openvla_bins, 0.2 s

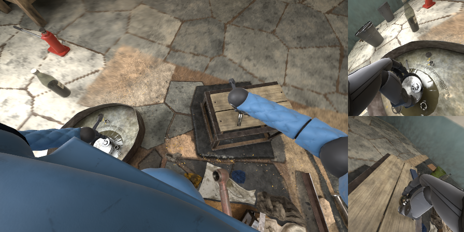R 337 -30 695, 1 27 96, 100 -1 0, 25, tips 18 24 124, 25 66 125, 6 66 125, -14 43 56. L -425 113 785, 18 35 92, 95 18 -25, 62, tips 17 -8 124, 27 -86 125, 6 -86 125, -13 -40 67. Camera 964, 0 -36 -93

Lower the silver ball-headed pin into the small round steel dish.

114 127 129 128 117 103 29 128 128 128 128 128 128 128 128 128 128 128 128 128 128 128 128 128 128 164 128 128 128 128 128 128 128 128 128 128 128 128
